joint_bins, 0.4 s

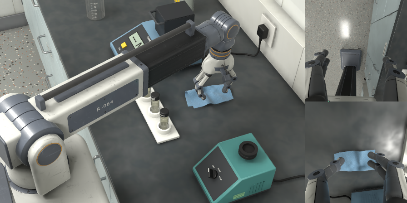R joints 71 89 180 0 -89 -156, 244 -735 53, 0 2 -100, 10 100 2, 55, tips 0 -37 145, 12 36 146, -12 36 147. L joints -26 108 214 0 -108 116, 593 -98 260, 0 0 -100, 0 -100 0, 126, tips 0 75 145, 12 -74 147, -12 -74 147. Torso joints 684. Camera -707 -154 1134, 65 -26 -72, -37 -93 1

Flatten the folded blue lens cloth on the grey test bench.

128 126 129 128 130 110 112 128 128 128 128 128 128 128 128 128 128 128 128 128 128 128 255 128 128 128 128 128 128 128 128 128 128
